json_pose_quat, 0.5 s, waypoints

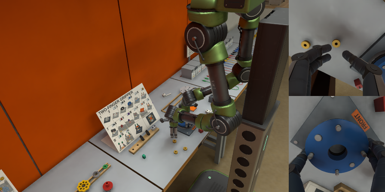R 339 -56 847, -1 6 -100, -77 63 4, 114, tips 0 -66 145, 12 65 147, -12 65 147. L 305 126 875, 0 0 -100, 50 -86 0, 22, tips 0 20 145, 12 -19 146, -12 -19 147. Base. Camera -292 983 1883, 57 -60 -56, -76 -64 -10
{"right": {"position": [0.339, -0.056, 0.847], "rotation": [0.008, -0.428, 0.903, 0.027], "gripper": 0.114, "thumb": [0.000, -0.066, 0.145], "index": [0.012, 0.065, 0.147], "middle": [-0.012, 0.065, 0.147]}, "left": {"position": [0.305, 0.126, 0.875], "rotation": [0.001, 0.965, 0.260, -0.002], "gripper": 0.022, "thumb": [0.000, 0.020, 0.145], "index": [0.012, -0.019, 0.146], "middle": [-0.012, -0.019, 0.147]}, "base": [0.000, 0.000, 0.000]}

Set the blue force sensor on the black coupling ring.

{"right": {"position": [0.338, -0.056, 0.845], "rotation": [0.009, -0.428, 0.903, 0.028], "gripper": 0.126, "thumb": [0.000, -0.076, 0.145], "index": [0.012, 0.074, 0.146], "middle": [-0.012, 0.073, 0.147]}, "left": {"position": [0.304, 0.126, 0.876], "gripper": 0.023, "index": [0.012, -0.020, 0.146], "middle": [-0.012, -0.020, 0.147]}}
